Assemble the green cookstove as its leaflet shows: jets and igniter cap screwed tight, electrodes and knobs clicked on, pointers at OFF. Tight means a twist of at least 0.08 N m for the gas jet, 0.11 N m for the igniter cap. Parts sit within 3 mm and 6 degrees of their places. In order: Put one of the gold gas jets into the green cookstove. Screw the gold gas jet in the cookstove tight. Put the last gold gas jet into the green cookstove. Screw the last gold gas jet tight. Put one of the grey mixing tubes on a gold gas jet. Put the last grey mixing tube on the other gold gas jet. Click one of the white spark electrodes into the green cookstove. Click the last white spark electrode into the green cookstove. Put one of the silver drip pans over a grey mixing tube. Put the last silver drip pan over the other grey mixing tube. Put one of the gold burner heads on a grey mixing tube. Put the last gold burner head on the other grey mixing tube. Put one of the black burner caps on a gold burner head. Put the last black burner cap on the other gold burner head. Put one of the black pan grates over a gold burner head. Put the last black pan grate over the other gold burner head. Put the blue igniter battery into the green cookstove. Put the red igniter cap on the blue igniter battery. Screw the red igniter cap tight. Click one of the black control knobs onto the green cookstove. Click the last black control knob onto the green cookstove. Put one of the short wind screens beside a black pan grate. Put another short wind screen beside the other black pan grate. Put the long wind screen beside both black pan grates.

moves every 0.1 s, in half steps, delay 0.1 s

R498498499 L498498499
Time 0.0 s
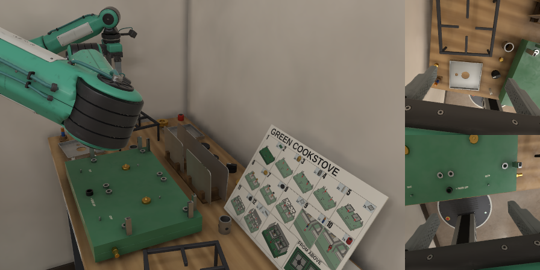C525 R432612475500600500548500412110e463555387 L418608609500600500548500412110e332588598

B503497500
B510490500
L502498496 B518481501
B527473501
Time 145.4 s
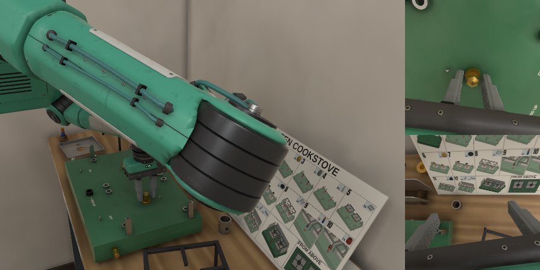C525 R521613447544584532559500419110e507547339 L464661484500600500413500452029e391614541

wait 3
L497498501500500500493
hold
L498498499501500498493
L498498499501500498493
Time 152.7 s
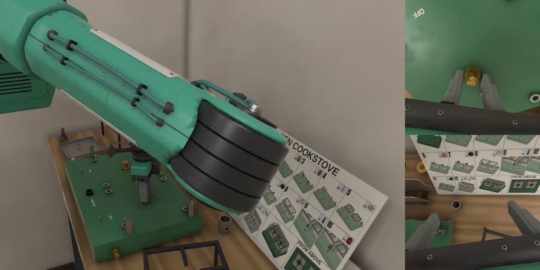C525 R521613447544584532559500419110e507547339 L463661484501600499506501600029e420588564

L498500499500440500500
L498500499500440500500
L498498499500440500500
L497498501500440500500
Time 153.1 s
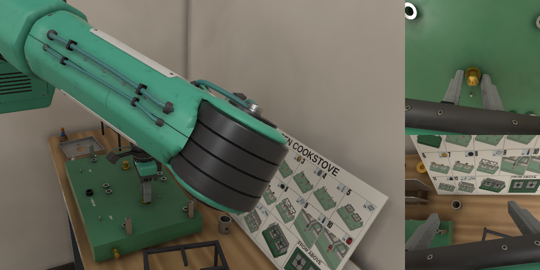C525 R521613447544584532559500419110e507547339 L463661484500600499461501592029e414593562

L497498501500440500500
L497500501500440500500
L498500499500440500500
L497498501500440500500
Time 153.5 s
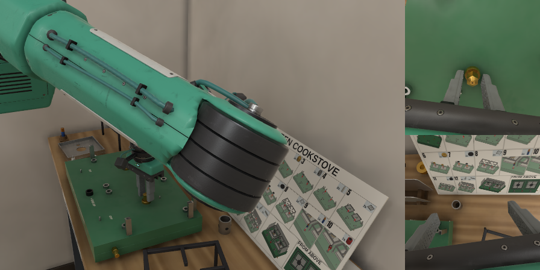C525 R521613447544584532559500419110e507547339 L463661484500600499423501564029e408599559

L497498501500440500500
L497498501501440498500
L498500499501442498500
L496500500500440500500
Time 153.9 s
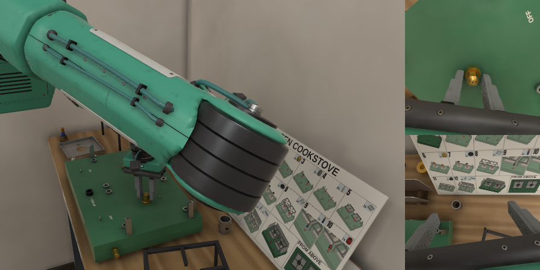C525 R521613447544584532559500419110e507547339 L463661484501600500403501523029e403604555

L497500501500440500500
L497498501500440500500
L497498501500440500500
L497498501500440500500
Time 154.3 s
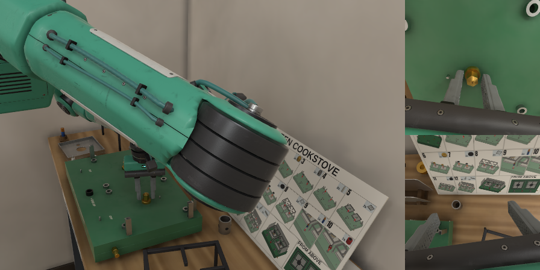C525 R521613447544584532559500419110e507547339 L463661484501600500403501477029e397609549

L497500501500454500500
L498500499500478500500
hold
L497498501
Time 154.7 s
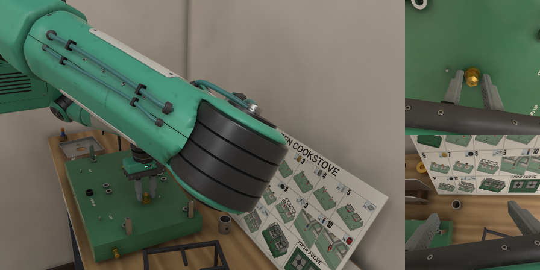C525 R521613447544584532559500419110e507547339 L463661484500600500412500452029e393612545

hold
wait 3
L497498501500500500493
hold
hold
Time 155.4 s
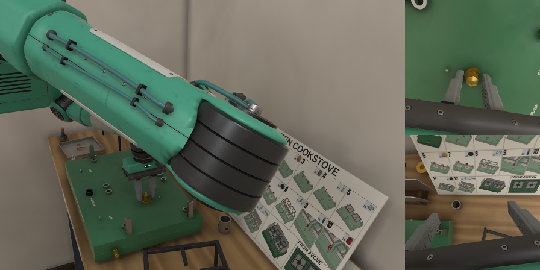C525 R521613447544584532559500419110e507547339 L463661484500600500412500452026e393612545

L497500501500500500493
hold
L497500501500500500493
hold
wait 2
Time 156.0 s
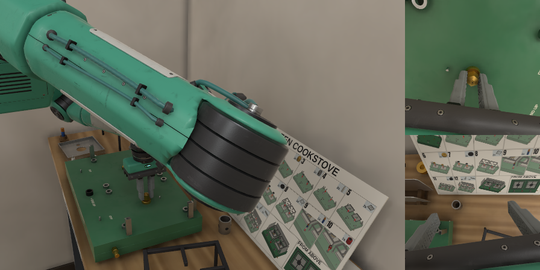C525 R521613447544584532559500419110e507547339 L463661484500600500412500452018e393612545

L497498501
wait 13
L497498501500518500500
L497498501501550498500
L497498501501572498500
L497498501500576500500
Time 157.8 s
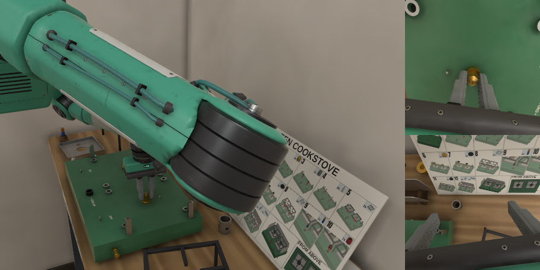C525 R521613447544584532559500419110e507547339 L463661484501600500405500468018e395610547

L498498499500578500500
L498498499501580498500
L498498499501578498500
L498498499500576500500
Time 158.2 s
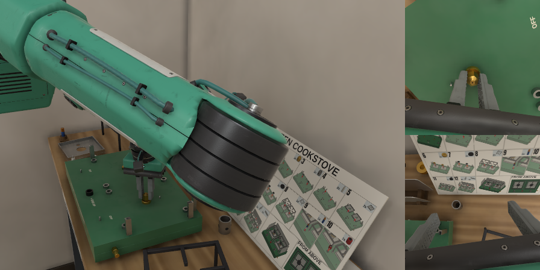C525 R521613447544584532559500419110e507547339 L463661484501600500404501527018e403604555

L498498499500578500500
L498498499501578498500
L498498499501578498500
L498498499500578500500
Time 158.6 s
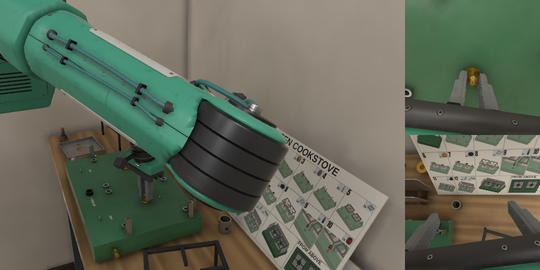C525 R521613447544584532559500419110e507547339 L463661484501600500436501577018e411597560

L498498499498578499500
L498498499498576499500
L498498499501576498500
L498498499501578498500
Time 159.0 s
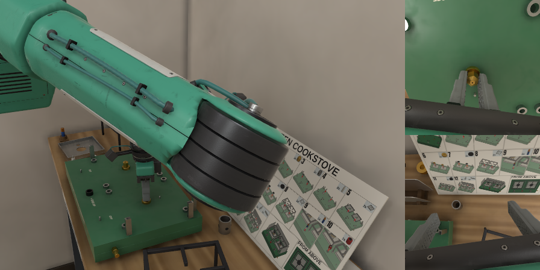C525 R521613447544584532559500419110e507547339 L463661484500600499490501600018e418589564

L496498498500578500500
L496498500500576500500
L496498500500578500500
L496498500500580500500
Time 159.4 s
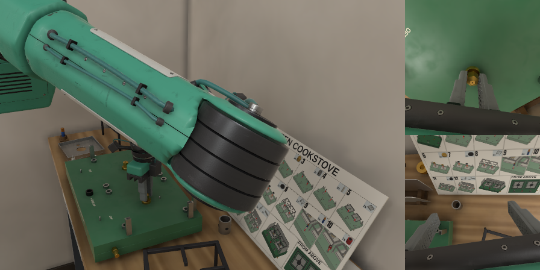C525 R521613447544584532559500419110e507547339 L463661484500600499547501588018e426581566

L496498500500578500500
L497498501500558500500
L497498501500528500500
hold
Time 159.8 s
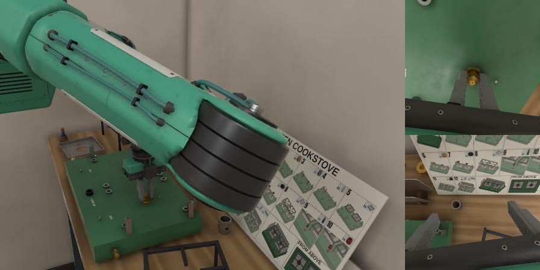C525 R521613447544584532559500419110e507547339 L463661484500600499586501550018e432574566

hold
L497498501500500500514
L497498501500500500511
hold
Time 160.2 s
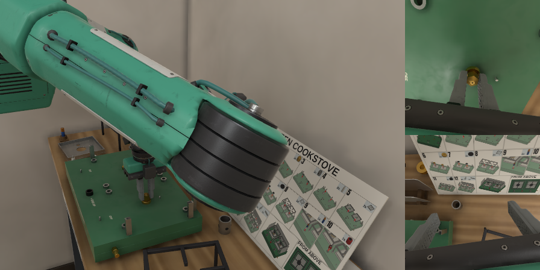C525 R521613447544584532559500419110e507547339 L463661484500600499588501547023e433574566

hold
hold
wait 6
L497500501500486500500
L497500501500462500500
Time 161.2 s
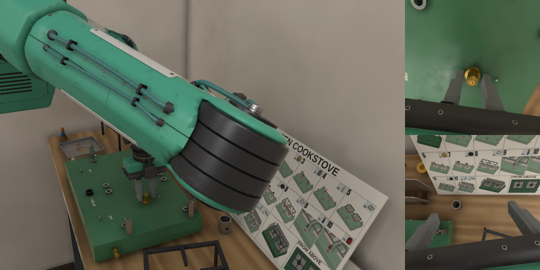C525 R521613447544584532559500419110e507547339 L463661484500600499588501547029e433574566

L497498501500446500500
L498498499500440500500
L497500501500440500500
L496500500500440500500
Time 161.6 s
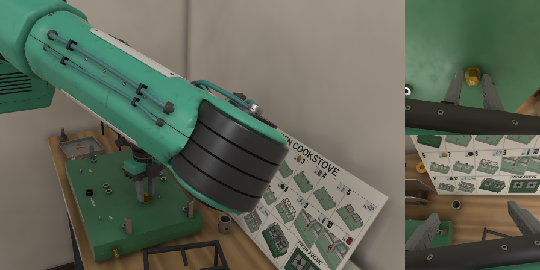C525 R521613447544584532559500419110e507547339 L463661484500600499565501576029e429578566

L497498501501440498500
L498498499501440498500
L497498501500440500500
L497498501500440500500
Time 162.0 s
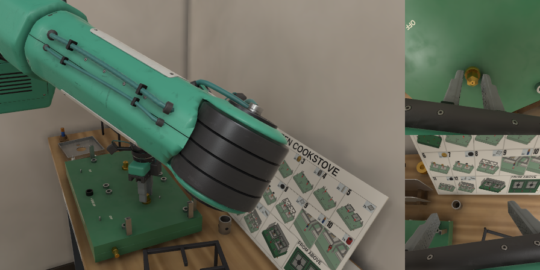C525 R521613447544584532559500419110e507547339 L463661484500600499524501597029e423584565

L497500501500440500500
L497500501500440500500
L497498501500440500500
L498498499500440500500
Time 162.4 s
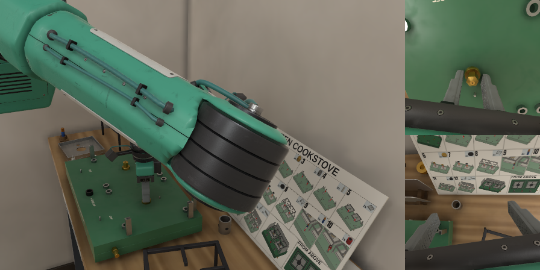C525 R521613447544584532559500419110e507547339 L463661484500600499478501598029e418590564

L498500499500440500500
L497500501500440500500
L497498501500440500500
L497498501501440498500
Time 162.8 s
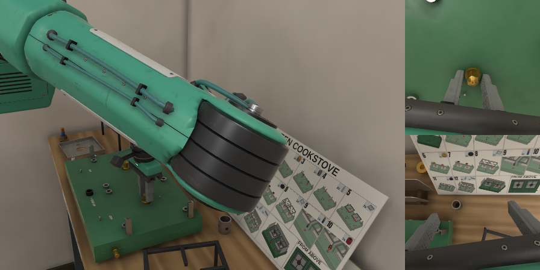C525 R521613447544584532559500419110e507547339 L463661484500600499437501577029e412595561

L498498499500440500500
L497500501500440500500
L497500501500440500500
L497498501500440500500
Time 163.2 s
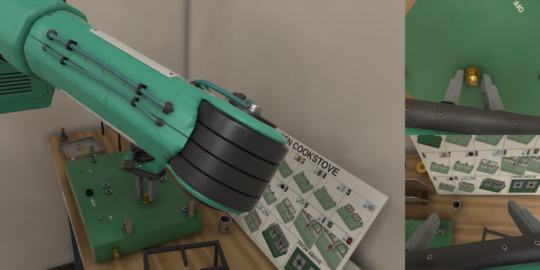C525 R521613447544584532559500419110e507547339 L463661484500600499409501540029e406601558

L498498499500440500500
L498500499500440500500
L497500501500440500500
L497498501500440500500
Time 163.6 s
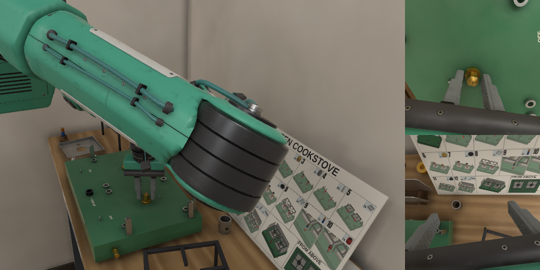C525 R521613447544584532559500419110e507547339 L464661484500600499400500495029e400606553

L497498501500440500500
L496498500500454500500
hold
L497500501501496498500
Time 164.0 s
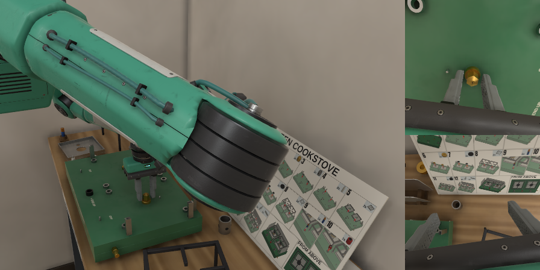C525 R521613447544584532559500419110e507547339 L463661484500600499411500454029e395611547

hold
hold
L498498499
hold
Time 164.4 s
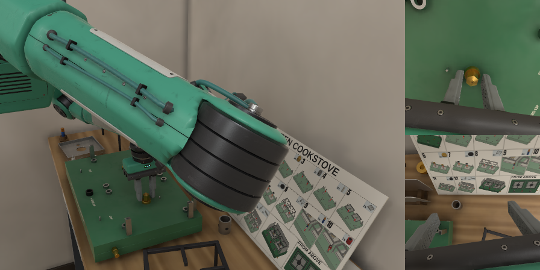C525 R521613447544584532559500419110e507547339 L463661484501600499412500452029e394611547

hold
hold
L499498502500500500493
hold
L497498501500500500493
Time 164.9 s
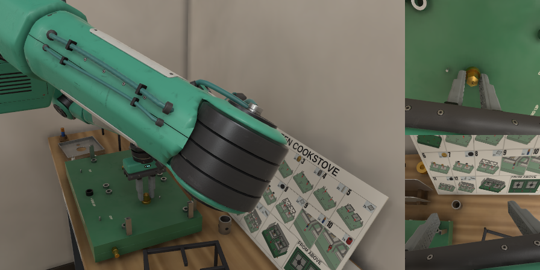C525 R521613447544584532559500419110e507547339 L464661484501600500412500453022e395611547

hold
L497500501500500500493
hold
hold
hold
L497498501
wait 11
L497498501500518500500
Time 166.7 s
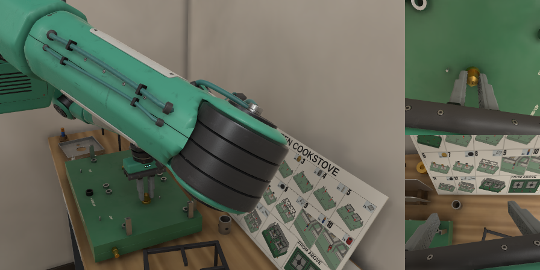C525 R521613447544584532559500419110e507547339 L464661484501600500412500453018e395611547

L497498501500550500500
L497498501500572500500
L497498501501576498500
L497498501501578498500
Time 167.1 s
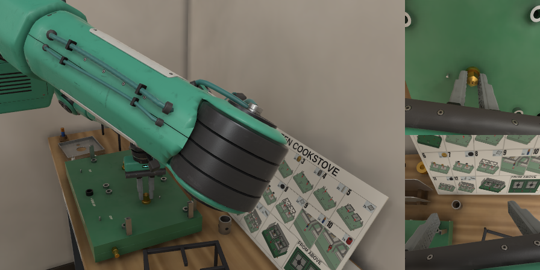C525 R521613447544584532559500419110e507547339 L463661484500600499401500483018e399607551

L496498498501578498500
L496498498501578498500
L496498498500578500500
L496498498500576500500
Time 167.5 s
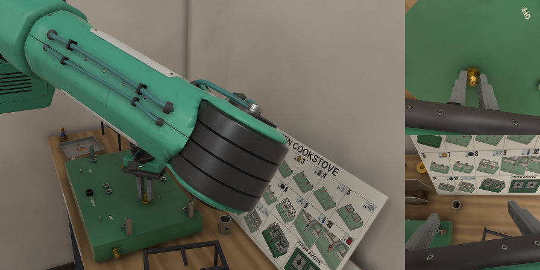C525 R521613447544584532559500419110e507547339 L463661484501600500409501542018e407600558

L498498499500576500500
L498498499500578500500
L498498499499578497500
L498498499499578497500
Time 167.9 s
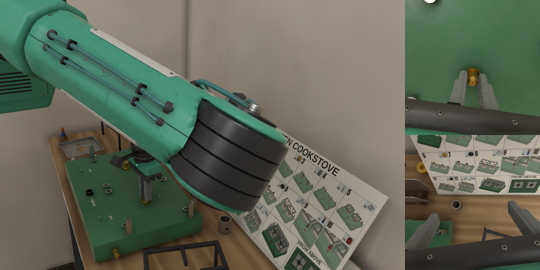C525 R521613447544584532559500419110e507547339 L463661484500600499448501585018e414593562

L498498499500578500500
L498498499500578500500
L498498499501578498500
L497498501501578498500
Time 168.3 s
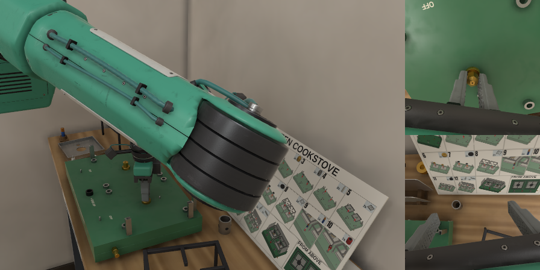C525 R521613447544584532559500419110e507547339 L463661484500600499506501600018e422586565

L496498500498578499500
L496498500500578500500
L496498500500578500500
L497498501500576500500
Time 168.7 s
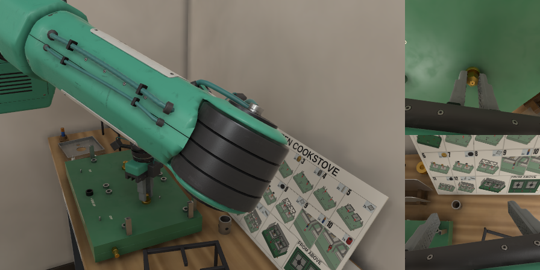C525 R521613447544584532559500419110e507547339 L463661484500600499561501579018e429577566

L497498501500558500500
L497498501500528500500
hold
hold
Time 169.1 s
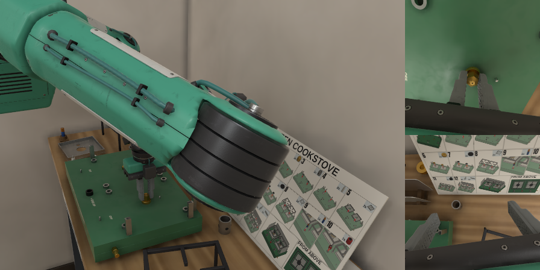C525 R521613447544584532559500419110e507547339 L463661484500600499588501547018e434572566

L497498501500500500515
L497498501500500500511
hold
hold
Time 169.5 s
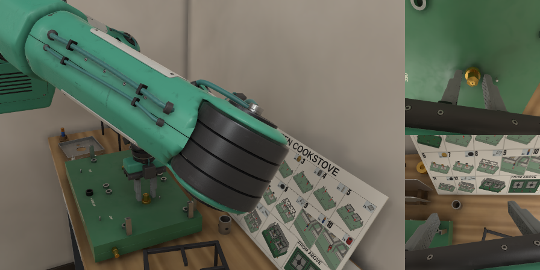C525 R521613447544584532559500419110e507547339 L463661484500600499588501547031e434572566

hold
hold
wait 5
L497500501500486500500
L497500501500462500500
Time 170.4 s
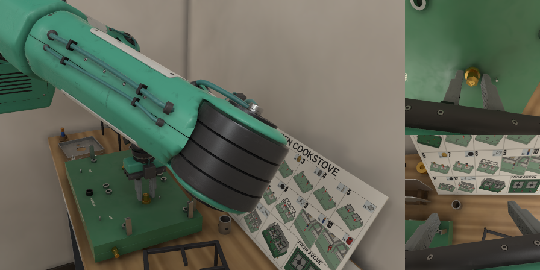C525 R521613447544584532559500419110e507547339 L463661484500600499588501547029e434572566

L498498499500444500500
L496498498500440500500
L496498500500440500500
L497500501500440500500
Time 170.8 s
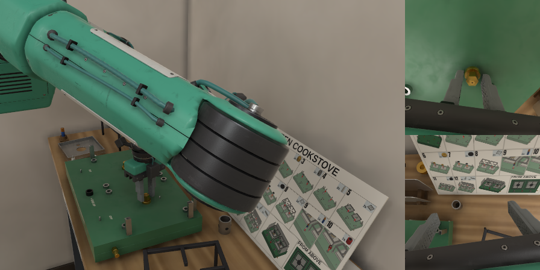C525 R521613447544584532559500419110e507547339 L463661484500600499565501576029e430576566

L498500499500440500500
L497498501500440500500
L497498501500440500500
L497500501501440498500
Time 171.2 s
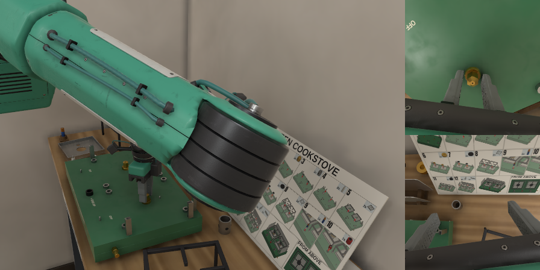C525 R521613447544584532559500419110e507547339 L463661484500600499524501597029e425582566

L498500499501438498500
L496498498500440500500
L497498501500440500500
L497498501500440500500
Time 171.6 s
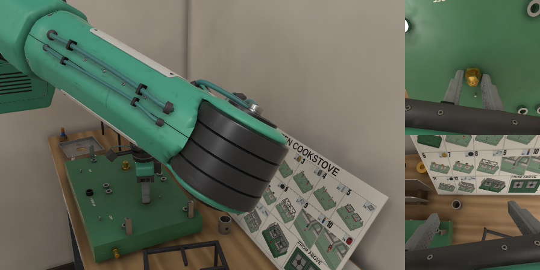C525 R521613447544584532559500419110e507547339 L463661483500600499478501598029e419588564

L497500501500440500500
L497500501500440500500
L497498501500440500500
L498498499500440500500
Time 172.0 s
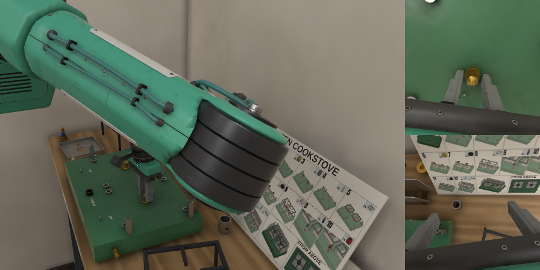C525 R521613447544584532559500419110e507547339 L463661484500600499437501577029e413594562

L498500499500440500500
L497500501500440500500
L497498501500440500500
L497498501500440500500
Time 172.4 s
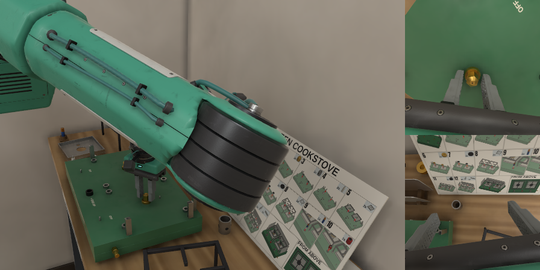C525 R521613447544584532559500419110e507547339 L463661484500600499409501541029e408599559

L497498501500440500500
L497500501500440500500
L498500499501440498500
L498498499500440500500
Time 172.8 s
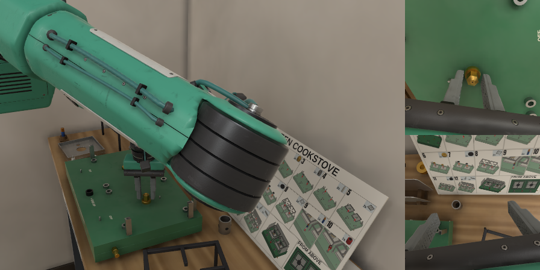C525 R521613447544584532559500419110e507547339 L463661484500600499400500495029e402605554

L497498501500440500500
L497500501502454501500
L498500499500478500500
hold
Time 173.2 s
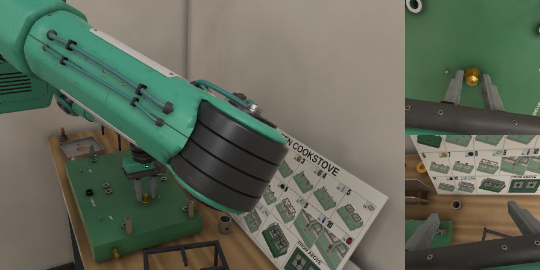C525 R521613447544584532559500419110e507547339 L463661484500600500411500455029e397609549

hold
hold
L496498500
hold
hold
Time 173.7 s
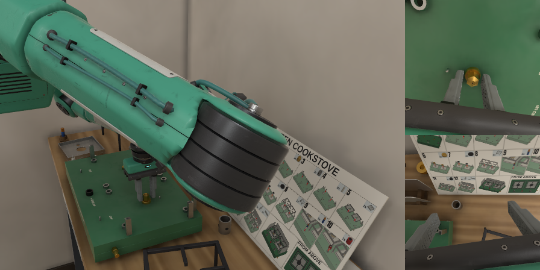C525 R521613447544584532559500419110e507547339 L464661484501600499412500453029e396609549

hold
L497498501500500500493
hold
L497498501500500500493
L497498501500500500493
